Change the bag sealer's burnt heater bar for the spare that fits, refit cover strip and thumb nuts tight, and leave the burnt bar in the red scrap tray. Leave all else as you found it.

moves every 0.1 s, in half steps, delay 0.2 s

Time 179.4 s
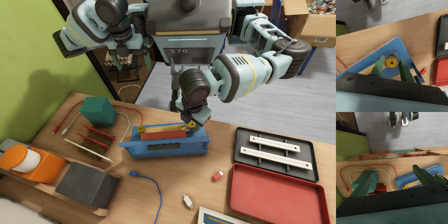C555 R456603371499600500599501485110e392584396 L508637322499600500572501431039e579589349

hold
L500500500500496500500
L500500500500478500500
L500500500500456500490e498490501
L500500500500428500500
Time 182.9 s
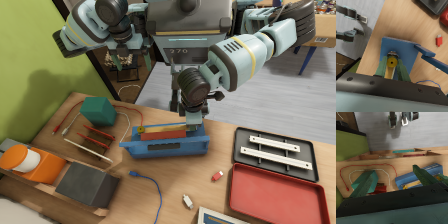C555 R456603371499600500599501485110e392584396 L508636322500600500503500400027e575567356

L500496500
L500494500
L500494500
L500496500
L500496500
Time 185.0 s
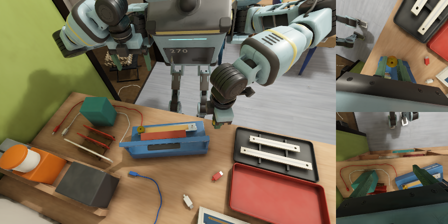C555 R456603371499600500599501485110e392584396 L533639322500600500502500400027e598566360

L506558500
L499550498
L497542500
L500532500
L500524500
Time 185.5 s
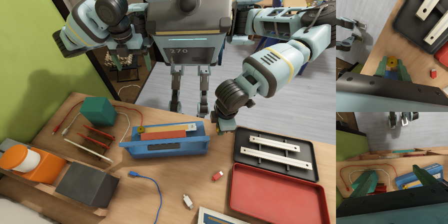C555 R456603371499600500599501485110e392584396 L535652322500600500502500400027e599573357

L498516501
L498510501
L500508500
L500508500
hold
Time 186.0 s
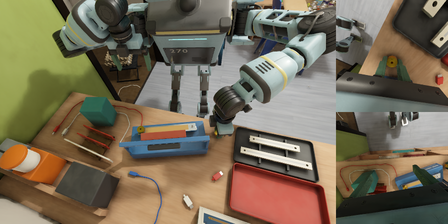C555 R456603371499600500599501485110e392584396 L535658322500600500502500400027e598575356

hold
L502502499500500500518
L503498500
L502486499
L500468500
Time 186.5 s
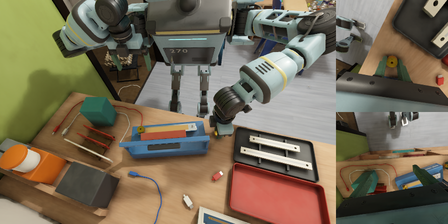C555 R456603371499600500599501485110e392584396 L535658322500600500502500400043e599575356

L500450500
L501436502e505468514
L501426502e505464517
L500420500e503464519
L500426500
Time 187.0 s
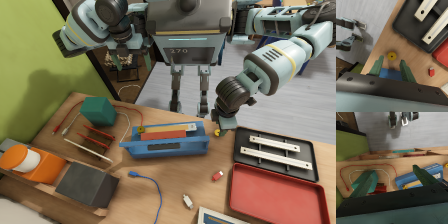C555 R456603371499600500599501485110e392584396 L535643322500600500502500400045e600568359

L501436502
L501464502
L500488500
hold
hold
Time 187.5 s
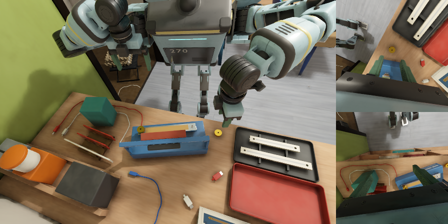C555 R456603371499600500599501485110e392584396 L535630322500600500502500400045e601563362

R499500498500508500500e497488508 L500500500500508500500
R500500497500518500497e493474517 L501496502500518500500
R500500494500528500500e493464522 L503494503500528500500
R500500494500536500500e496458525 L501492504500534500503
R499500493500538500500e497458527 L503492503500536500500
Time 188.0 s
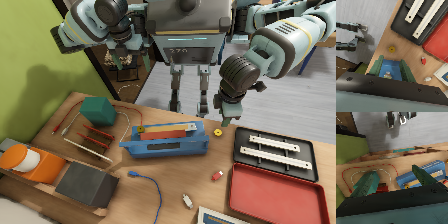C555 R456603370499600500596501473107e391579399 L535629323500600500489500401045e601563362

R499500493500538500496 L501492502500538500500
R499500493500538500500e501482510 L501492502500538500500
R499500490500538500500 L503492503500536500500
R499500490500538500500 L501490504500536500500
R501500492499536498497 L501490504500538500500
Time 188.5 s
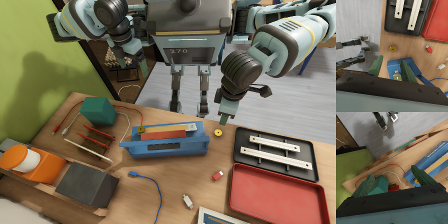C555 R455603368499600501580501440103e391572403 L536627324500600500455500411048e603565362

R501500492499536498500 L503492503500538500500
R499502493500538500500 L500494503500536500500
R499502493500538500500 L500494503500536500500
R499500490500536500496e503490503 L501492502500538500500
R499500490500536500500e505486503 L503492503500538500500
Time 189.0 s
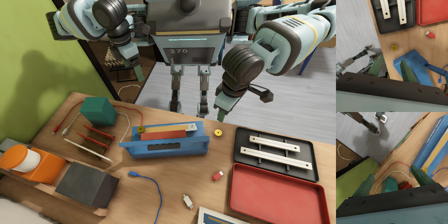C555 R455603366500600501553501415100e391571403 L536624325500600500427500432048e604566362

R501502492500538500500 L503494503500536500500
R499502490500538500500 L503494503500536500500
R501502489498538501496 L501494504500536500500e501498502
R501502489500538500500 L500494503502538499500
R501502489500536500500 L500494503500538500500
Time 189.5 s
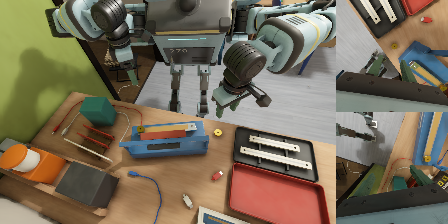C555 R455604363500600501520501402092e392568403 L536623325500600500407500462048e605567362

R499502487500536500500 L498494501500536500500
R501502489500538500496 L501494502500536500500
R501502489500538500500 L501494502500538500500
R501500489500536500500e505486503 L503496503500538500500
R498500489500536500500 L501496502500536500500
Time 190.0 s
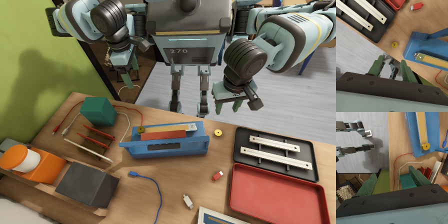C555 R455604360500600501483501401088e393567402 L537621326500600501400500498048e605568362

R499502487500538500497 L500494503500536500500
R499504487500538500500 L500494503500536500500
R499502487498536501500 L501496502500536500500
R501502489498536501500 L503496503500538500500
R501502489500538500496 L503494503500538500500e501498502
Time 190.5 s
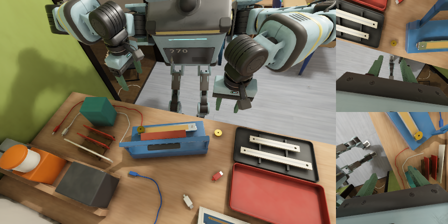C555 R455605356500600501447501415085e395565402 L537619327500600500407500536048e606570361

R501502489500538500500 L501494502500536500500
R501504489500538500500 L498494501500536500500
R501504486500538500500 L501496502500538500500
R501504486500536500496e508488501 L501496502500538500500
R501504486500536500500 L501496502500536500500
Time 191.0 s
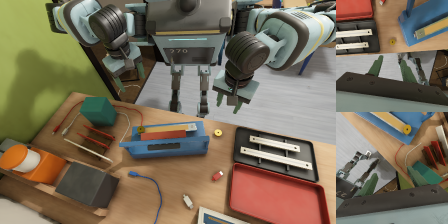C555 R455606353500600501422501437081e397564401 L537618328501600500423500564048e607570361

R502502487500538500500e506498495 L501496502500536500500
R501502489500538500500e503504492 L501496502500536500500
R501504486500536500497 L500496503500538500500
R501504486500536500500 L500496503500538500500
R501506486500538500500 L501496502500536500500
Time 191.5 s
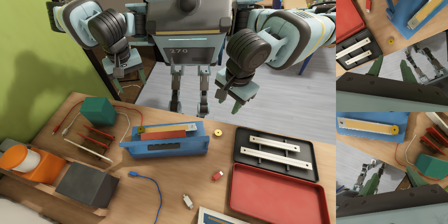C555 R455607349501600501404501472074e399562400 L538617328501600500454500589048e607572361

R501504486498538501500 L501496502500536500500
R501504486498538501496e504510489 L501496502500536500500
R500504484500538500500e502514487 L501496502500538500500
R500504484500536500500 L500496500500538500500
R501504483500536500500 L501496502500536500500
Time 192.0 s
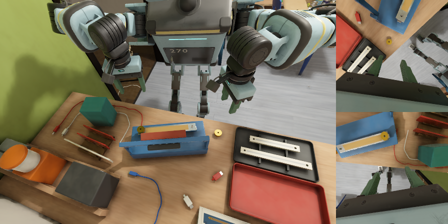C555 R455608345501600500400501505070e400564397 L538616329500600500484501599048e607573360

R502504485500538500496 L501494502500536500500e501498502
R501506486500538500500 L501494502500536500500
R501504486500536500500 L500496503500538500500
R501504486500536500500 L500498503500538500500
R501504486500538500497 L501498502500536500500
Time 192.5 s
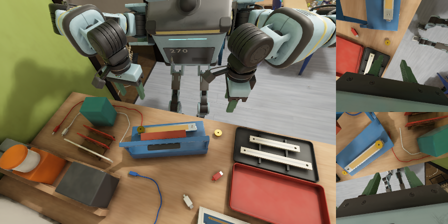C555 R456609341501600500408500540066e403563396 L538614329500600499520501598048e608574360

R500504484499538498500 L501498502500536500500
R500504484500538500500 L500498500500538500500
R502506485500538500500e513490497 L500496500500538500500
R504506486498536501496e513492497 L498496501500536500500
R501506486498536501500e505510490 L500496503500536500500e500498500
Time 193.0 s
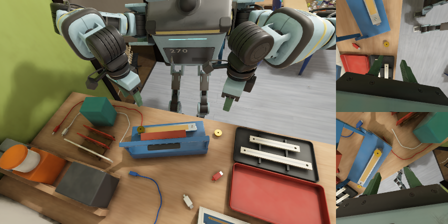C555 R456610337501600500429501570063e405562394 L539614329500600499554501584048e608575359

R500508484500538500500e504516486 L501498502500536500500
R501512483500538500500 L500496500500536500500
R501516483500536500496 L501498502500538500500
R503520482500538500500 L501498502500538500500
R503524482500538500500 L501498502500536500500
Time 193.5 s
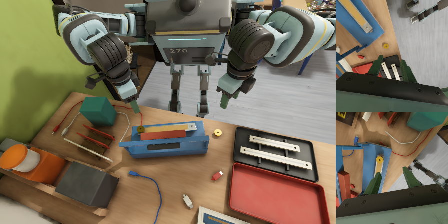C555 R456613333500600499458501591055e407563392 L539613330499600499580501561048e608576359

R501528480500536500500 L501496502500536500500
R501528480500538500497 L501498502500538500500
R503530482500538500500 L498498501500538500500
R501532480500538500500 L498498501500536500500e497496500
R501534480500536500500 L500498500502536499500
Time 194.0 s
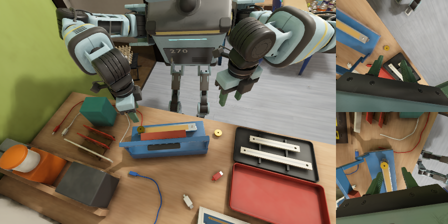C555 R457622327500600500497500600052e410566388 L539612330499600499597501525048e608578358

R503534482498536501497 L501498502500536500500e504484507
R503528482498532501500 L500500500500536500500
R502522485499528498500 L500498500500536500500
R501518489499522498500 L500500500500534500500
R501514492500514500500 L500500500500528500500
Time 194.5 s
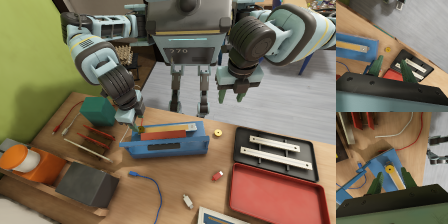C555 R458629322500600499525501597049e413568385 L539612330499600500600501494048e607576359

R502506496500506500500 L501500502500520500500e501498502
L500498500500514500500
R500500500500500500500 L500498500
R500500500
hold
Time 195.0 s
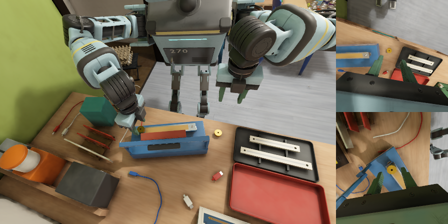C555 R458631321500600499532501595049e414569384 L539611330499600500597501476048e607576359

hold
R500504500500500500497
R500510500500502500500
R500518500500504500500
R500520500500504500500
R500520500500504500500
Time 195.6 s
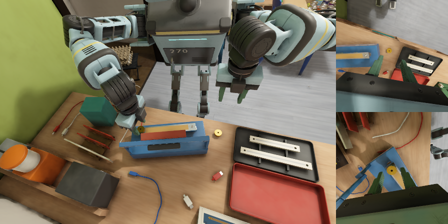C555 R458633321500600499533501594046e414570384 L539611330499600500597501476048e607576359

R500516500500504500500
R499512498500502500497
R499508498500502500497
hold
R502502499
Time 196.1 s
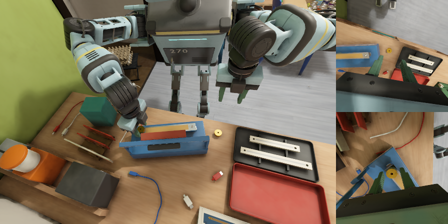C555 R458637321500600500536501593043e413572383 L539611330499600500597501477048e607576359

R502500499500500500477
hold
hold
R500500500
hold
